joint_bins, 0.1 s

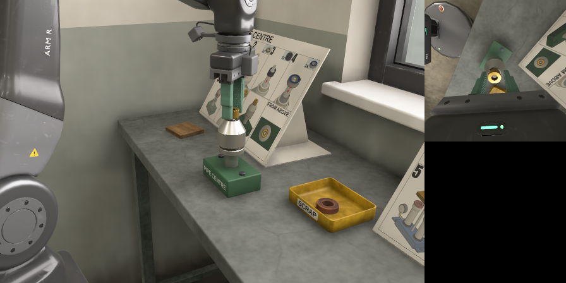R joints -18 25 84 0 71 82, 518 82 165, 0 0 -100, 90 44 0, 38. Torso joints 380. Base. Camera 28 -523 425, 54 74 -39, 81 -59 0

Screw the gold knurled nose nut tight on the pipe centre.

128 128 128 128 128 89 87 128 128 128 128
